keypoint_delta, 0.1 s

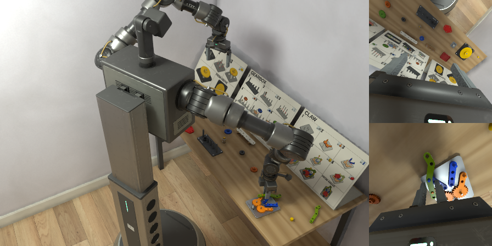R 361 1421 1167, 0 100 0, 8 0 -100, 22. L 149 989 1676, 0 100 0, -78 0 62, 110. Base. Camera 1449, -1 64 77, 100 2 0

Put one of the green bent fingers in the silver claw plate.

R500496500500500506501501494 L500500500 B500500500
